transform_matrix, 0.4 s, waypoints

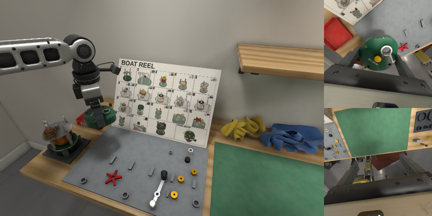R 370 -330 362, 0 0 -100, 0 -100 0, 110. L 479 316 162, 0 -1 -100, -78 -63 0, 91. Base. Head 13 36. Camera 126 20 481, 79 18 -58, 23 -97 0
right matrix: 1.000 0.000 0.000 0.370 0.000 -1.000 0.001 -0.330 0.000 -0.001 -1.000 0.362; gripper: 0.110
left matrix: 0.627 -0.779 0.000 0.479 -0.779 -0.627 -0.006 0.316 0.005 0.004 -1.000 0.162; gripper: 0.091
base: 0.000 0.000 0.000
head: 0.229 0.621

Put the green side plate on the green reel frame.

right matrix: 1.000 0.000 0.000 0.370 0.000 -1.000 0.000 -0.330 0.000 0.000 -1.000 0.363
left matrix: 0.167 -0.986 -0.004 0.469 -0.986 -0.167 0.002 0.357 -0.002 0.004 -1.000 0.174; gripper: 0.081
